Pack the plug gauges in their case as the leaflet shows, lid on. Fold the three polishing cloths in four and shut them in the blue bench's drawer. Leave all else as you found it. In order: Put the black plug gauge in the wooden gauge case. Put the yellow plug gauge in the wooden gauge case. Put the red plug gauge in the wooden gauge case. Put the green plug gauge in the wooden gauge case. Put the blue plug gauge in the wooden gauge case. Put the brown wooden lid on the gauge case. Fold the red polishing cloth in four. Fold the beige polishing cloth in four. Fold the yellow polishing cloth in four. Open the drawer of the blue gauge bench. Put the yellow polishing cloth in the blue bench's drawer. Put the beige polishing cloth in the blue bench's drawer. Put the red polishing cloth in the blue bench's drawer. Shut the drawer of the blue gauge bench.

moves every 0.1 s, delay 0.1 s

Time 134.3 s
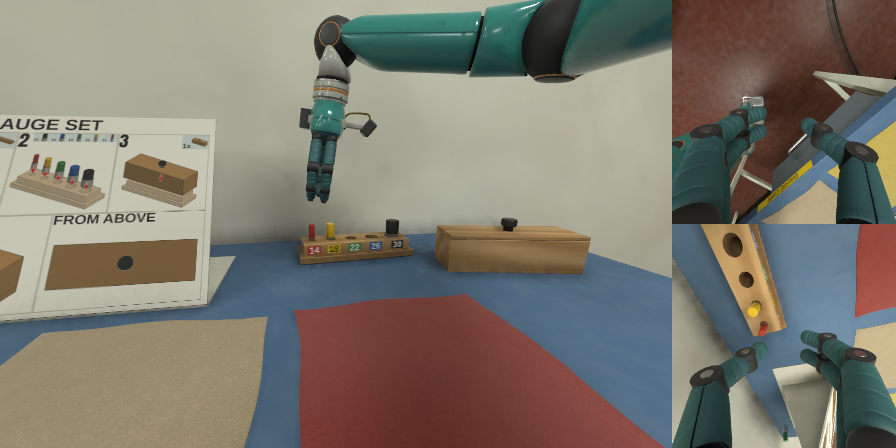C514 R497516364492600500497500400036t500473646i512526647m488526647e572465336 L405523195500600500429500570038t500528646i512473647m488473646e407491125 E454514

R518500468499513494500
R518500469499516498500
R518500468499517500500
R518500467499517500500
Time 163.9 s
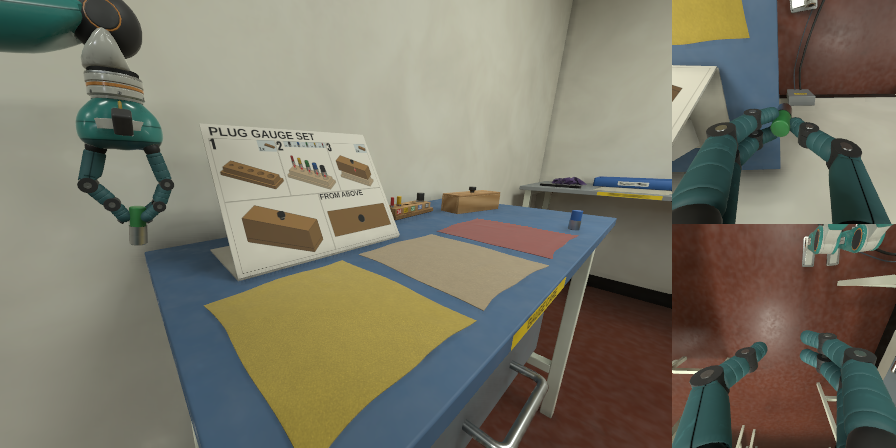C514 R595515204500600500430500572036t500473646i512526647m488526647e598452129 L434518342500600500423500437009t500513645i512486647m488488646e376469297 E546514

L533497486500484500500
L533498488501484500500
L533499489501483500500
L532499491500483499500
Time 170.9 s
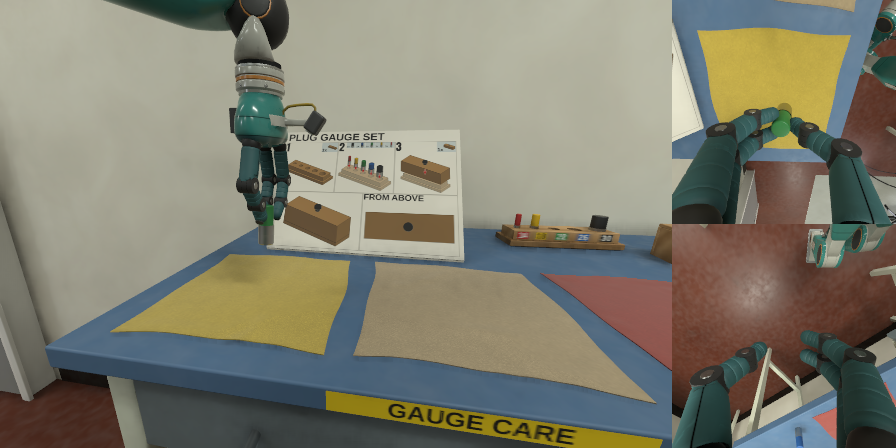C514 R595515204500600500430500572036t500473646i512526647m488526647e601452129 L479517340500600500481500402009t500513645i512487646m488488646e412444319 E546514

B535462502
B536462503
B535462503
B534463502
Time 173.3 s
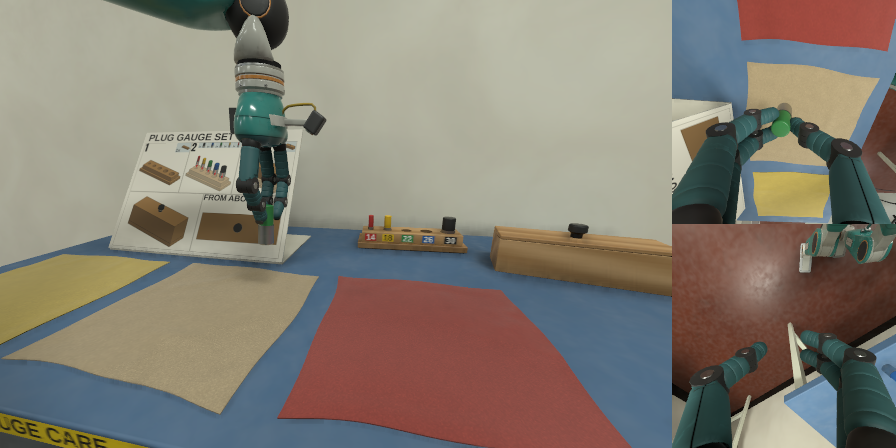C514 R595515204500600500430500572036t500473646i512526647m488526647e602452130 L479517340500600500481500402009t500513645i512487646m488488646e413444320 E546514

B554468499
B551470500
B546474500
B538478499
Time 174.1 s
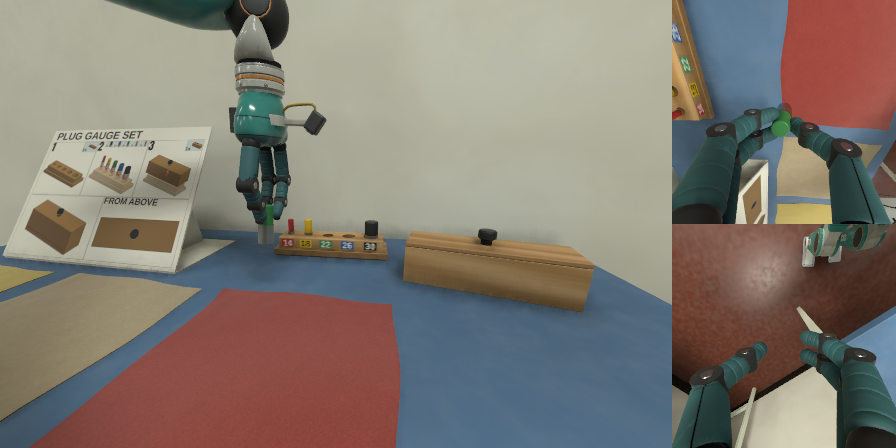C514 R595516204499600500430499572036t500473646i512526647m488526647e598452129 L479517340499600500481500402009t500513645i512487646m488488646e409444319 E546514

hold
hold
hold
hold
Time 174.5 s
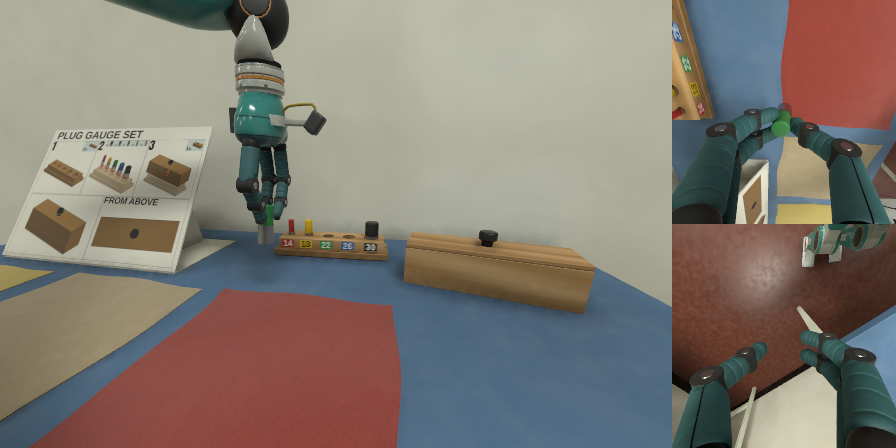C514 R595515204500600500430500572036t500473646i512526647m488526647e598452129 L479517340500600500481500402009t500513645i512487646m488488646e410444319 E546514

hold
hold
hold
hold
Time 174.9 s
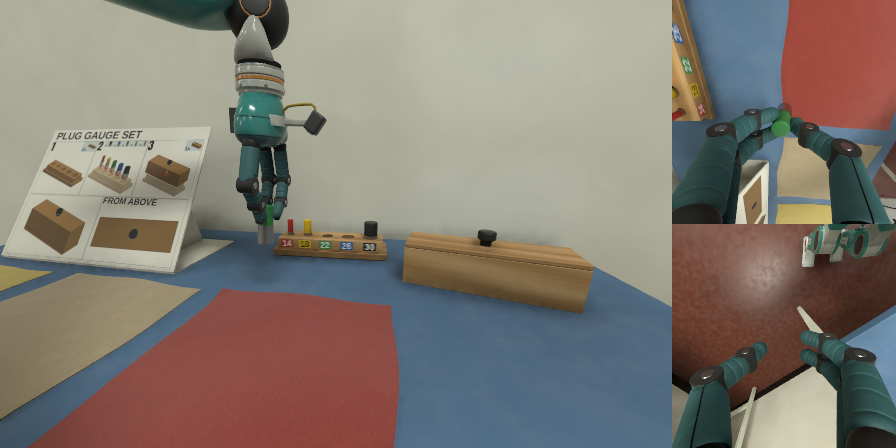C514 R595515204500600500430500572036t500473646i512526647m488526647e598452129 L479517340500600500481500402009t500513645i512487646m488488646e409444319 E546514

hold
L499499501
L498498502500499500500
L496497504500498500500
L494496506500498500500
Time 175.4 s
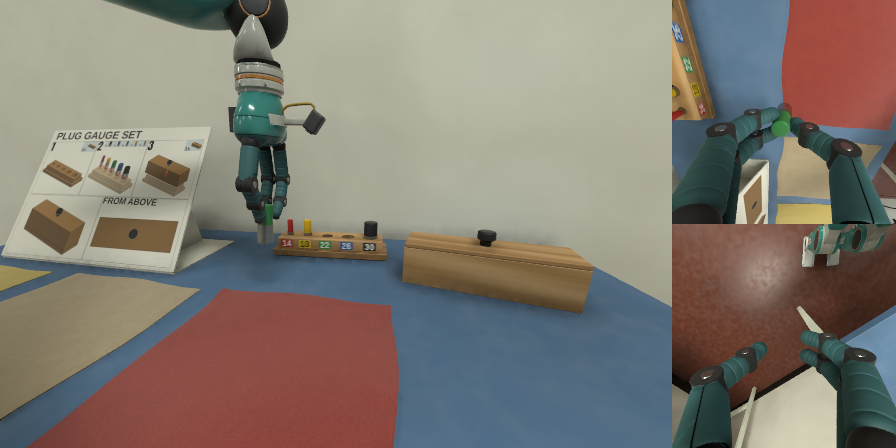C514 R595515204500600500430500572036t500473646i512526647m488526647e598452129 L479516341500600500482500402009t500513645i512487646m488488646e409445319 E546514

L493495507500497500500
L492495508500496500500
L491495509500496500500
L490495509500496500500
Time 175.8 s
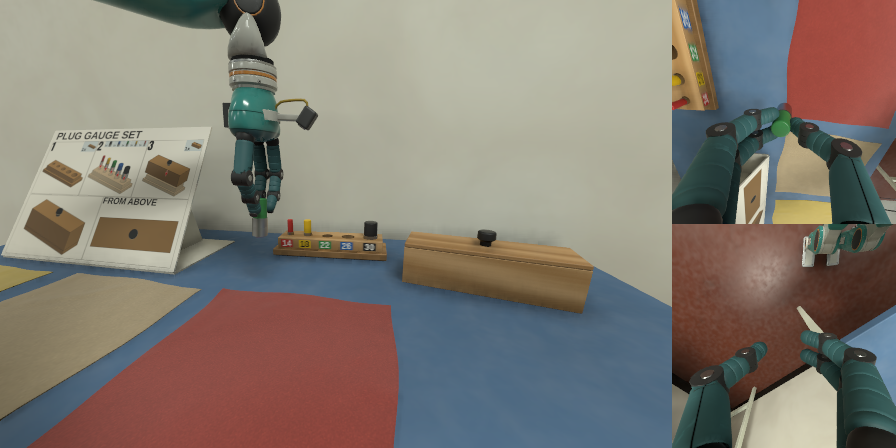C514 R595515204500600500430500572036t500473646i512526647m488526647e598452129 L475514344500600500487500401009t500513645i512487646m488488646e406446318 E546514

L489495509500495500500
L489495509501495500500
L491496509501495500500
L492497508500495500500
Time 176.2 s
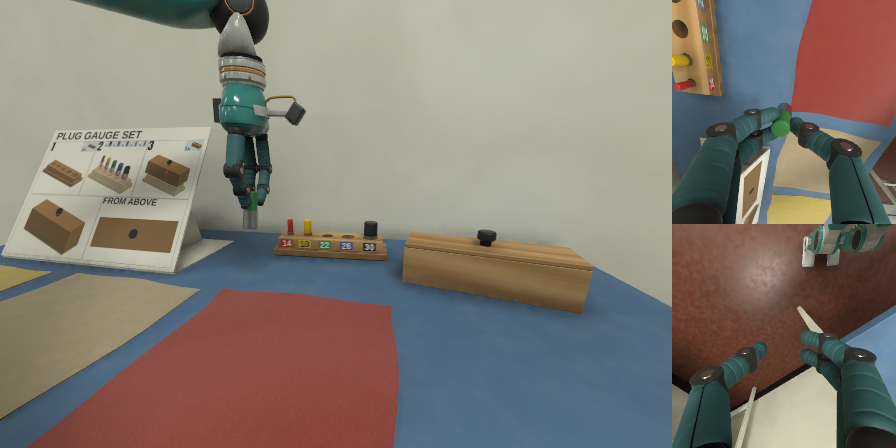C514 R595515204500600500430500572036t500473646i512526647m488526647e598452129 L471512348500600500494501400009t500513645i512487646m488488646e403448317 E546514

L493499507500496501500
L494500507500496501500
L496501506500497500500e498504502
L499502504500497500500e499502502
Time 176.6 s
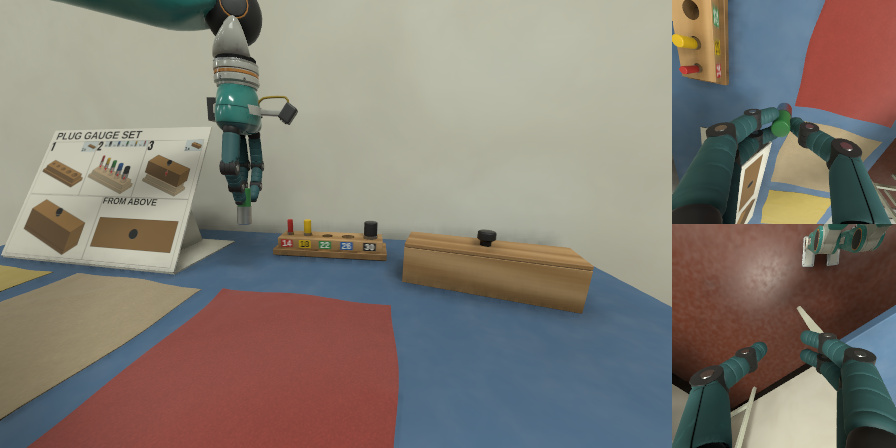C514 R595515204500600500430500572036t500473646i512526647m488526647e598452129 L468512351499600500500500400009t500513645i512487646m488488646e402449317 E546514

L501502502e501498501
L501501502501499500500e501496501
L500502501500499500500e499501502
Le497510505
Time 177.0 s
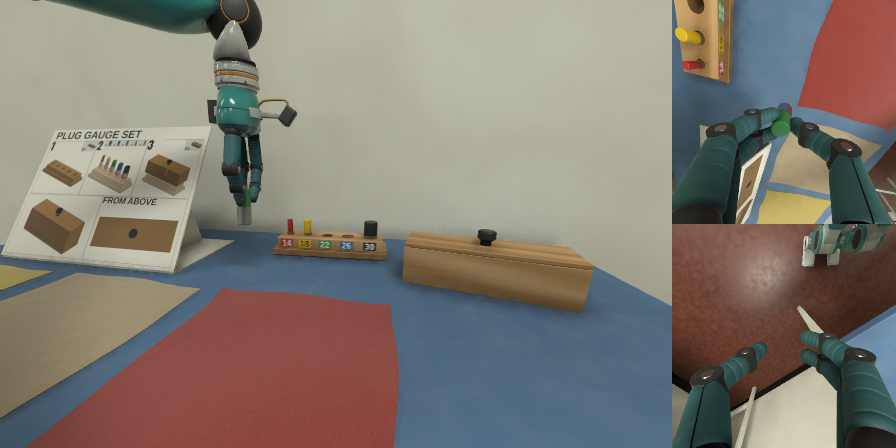C514 R595515204500600500430500572036t500473646i512526647m488526647e598452129 L468513352500600501503501400009t500513645i512487646m488488646e403449317 E546514

L503501501e496524510
L506502501e499539514
L514507500e506551520
L522511500e517555523
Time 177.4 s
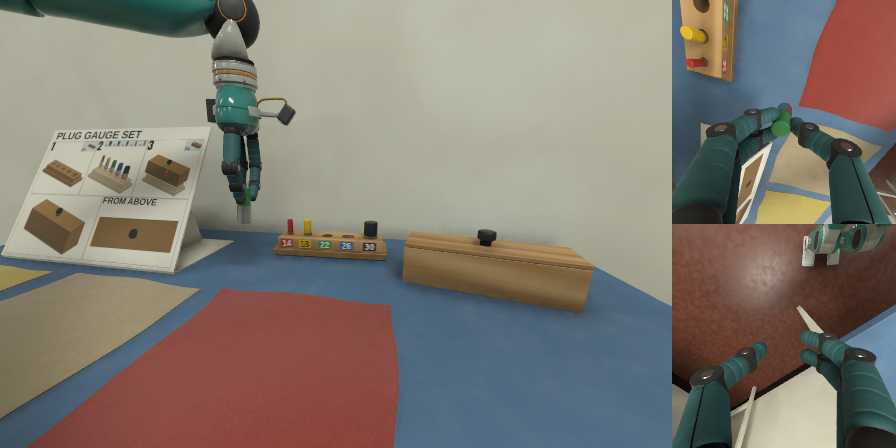C514 R595516204500600500430500572036t500473646i512526647m488526647e598452130 L468514353500600500504500400009t500513645i512487646m488488646e402463322 E546514

L525506500501503500500e521537518
L523503498501504500500
L524501496500504500500
L525499496500504500500
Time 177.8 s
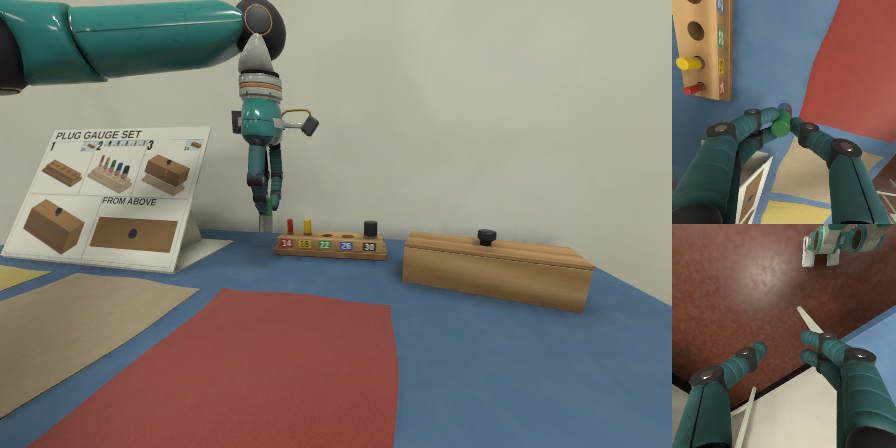C514 R595515204500600500430500572036t500473646i512526647m488526647e598452129 L479517352500600500499500400009t500513645i512487646m488488646e411475329 E546514

L524498496500505500500e521506510
L523497496500505499500e519501508
L521495496500505499500e518500507
L518495496500505500500e516499506
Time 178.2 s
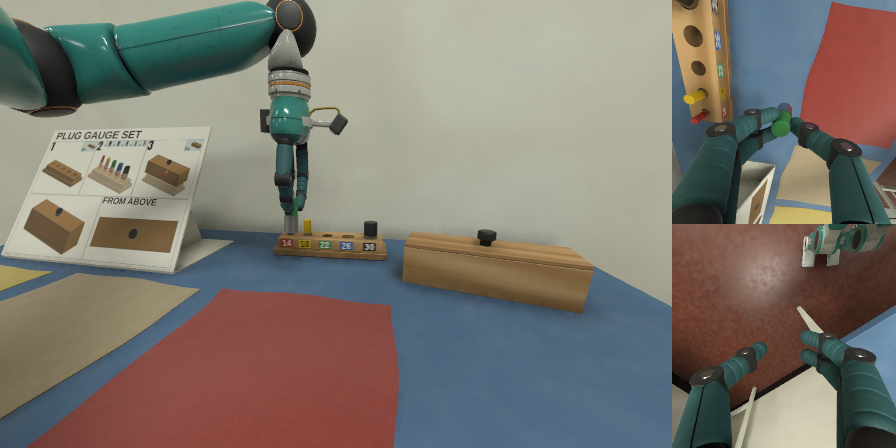C514 R595516204500600500430500572036t500473646i512526647m488526647e598452129 L489516350500600500492500400009t500513645i512487646m488488646e420477332 E546514

L516496496500504500500e515499506
L514495497500503500500e511499504
L511496498500502499500e510499503
L508495499501502499500e507498502
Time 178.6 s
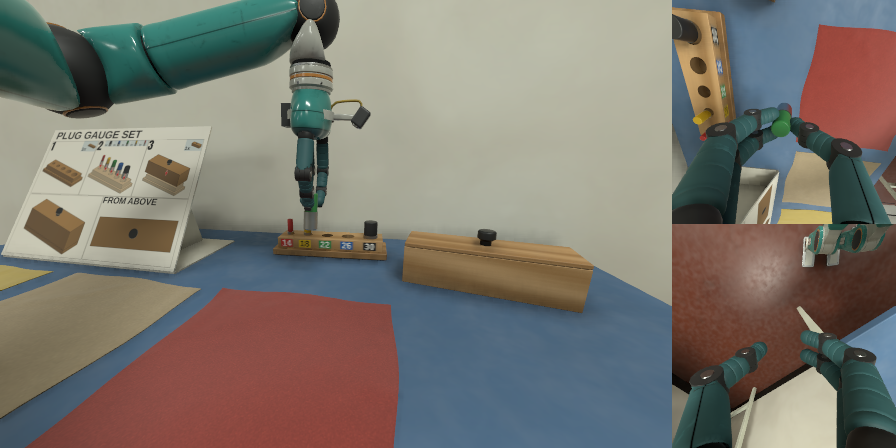C514 R595515204500600500430500572036t500473646i512526647m488526647e598452129 L495514348500600500486500401009t500513645i512487646m488488646e426476334 E546514

L504499498e505499502
L502498499500501500500
hold
hold
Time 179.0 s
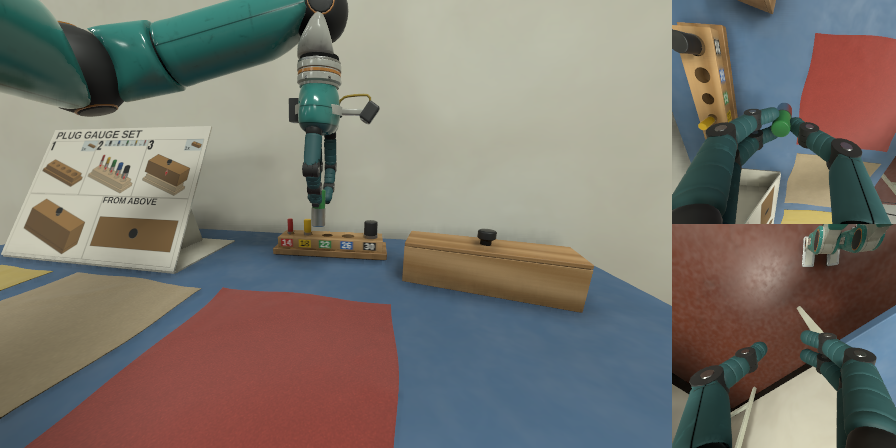C514 R595515204500600500430500572036t500473646i512526647m488526647e598451129 L497513348500600500484500401009t500513645i512487646m488488646e427476335 E546514

hold
L500500506
L499501512e500494500
L498502519e500490500
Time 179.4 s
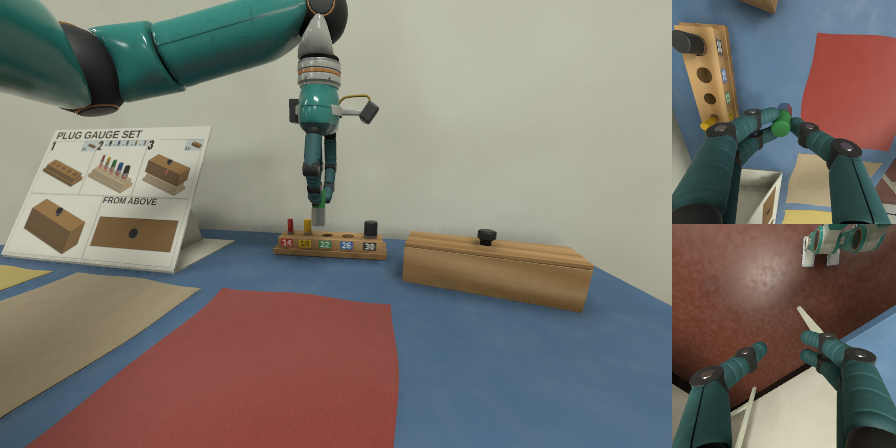C514 R595515204500600500430500572036t500473646i512526647m488526647e598451129 L497513351500600500484500401009t500513645i512487646m488488646e427475335 E546514

L497502525e501489500
L498505529e504492501
L499506531500500500500e508497502
L500508531
